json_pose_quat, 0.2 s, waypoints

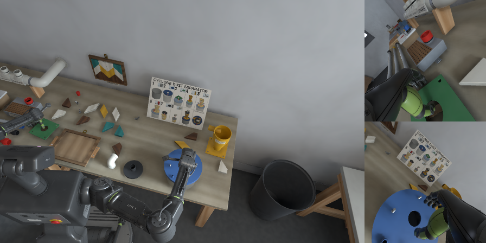R 278 -582 213, 3 -1 -100, 99 -16 3, 67, tips 15 6 125, 21 88 126, 4 88 125, -12 89 122, -28 91 109. L 592 395 25, 0 0 -100, -42 -91 0, 56, tips 15 -11 124, 21 -82 125, 4 -82 125, -12 -83 121, -27 -85 109. Base. Camera -286 -496 1314, 60 -5 -80, 1 -100 7
{"right": {"position": [0.278, -0.582, 0.213], "rotation": [0.011, 0.760, 0.649, 0.007], "gripper": 0.067, "thumb": [0.015, 0.006, 0.125], "index": [0.021, 0.088, 0.126], "middle": [0.004, 0.088, 0.125], "ring": [-0.012, 0.089, 0.122], "little": [-0.028, 0.091, 0.109]}, "left": {"position": [0.592, 0.395, 0.025], "rotation": [0.001, 0.977, -0.213, 0.001], "gripper": 0.056, "thumb": [0.015, -0.011, 0.124], "index": [0.021, -0.082, 0.125], "middle": [0.004, -0.082, 0.125], "ring": [-0.012, -0.083, 0.121], "little": [-0.027, -0.085, 0.109]}, "base": [0.000, 0.000, 0.000]}

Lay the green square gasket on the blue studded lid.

{"right": {"position": [0.277, -0.582, 0.213], "rotation": [0.011, 0.760, 0.649, 0.008], "thumb": [0.015, 0.005, 0.125], "little": [-0.028, 0.091, 0.108]}, "left": {"position": [0.592, 0.396, 0.046], "thumb": [0.016, -0.011, 0.124], "middle": [0.004, -0.081, 0.125]}}
